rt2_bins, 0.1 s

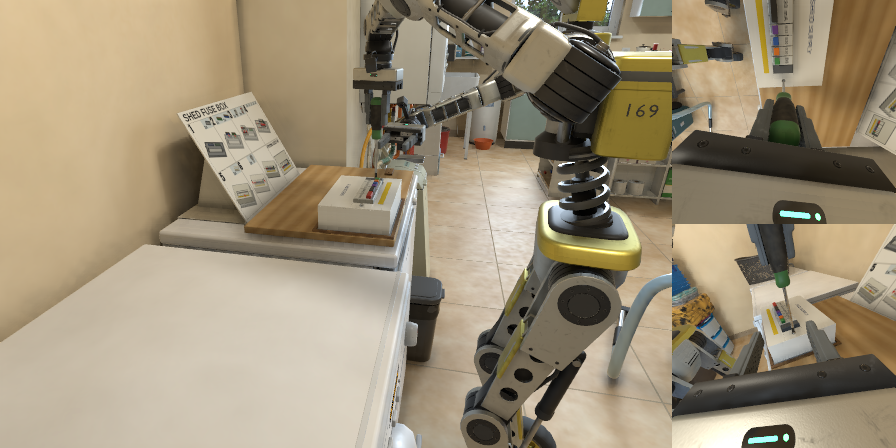R 425 -206 998, 6 99 -14, 100 -6 0, 60. L 442 -112 1081, 0 0 -100, 99 -10 0, 29. Base. Camera 100 948 1277, 36 -85 -39, -92 -39 -1

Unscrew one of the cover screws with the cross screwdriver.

0 128 128 128 128 128 128 117 128 128 130 128 128 128 211 128 128 128
